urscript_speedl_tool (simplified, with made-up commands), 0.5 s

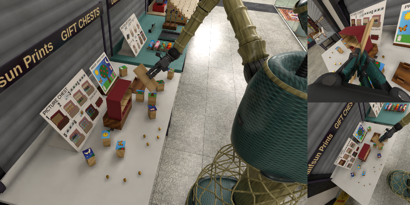R 13 759 1132, -70 38 -60, -30 61 73, 4. Base. Camera 987, 3 66 75, 100 -5 0

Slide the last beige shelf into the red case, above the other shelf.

speedl(in_tool([-0.047, -0.075, 0.063, -0.01, 0.48, 0.45]), a=5)
rq_move(255)
set_base([0.000, 0.000, 0.000])
